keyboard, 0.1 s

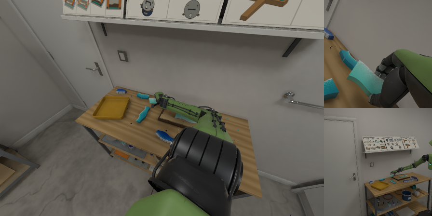R -40 607 672, -14 91 39, -19 -42 89, 38, tips 14 21 124, 24 74 125, 7 74 125, -10 43 56. Base. Head -57 46. Camera 1548, 0 72 70, 100 0 0

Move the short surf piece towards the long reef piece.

> a1 r3 s11 q3 x15
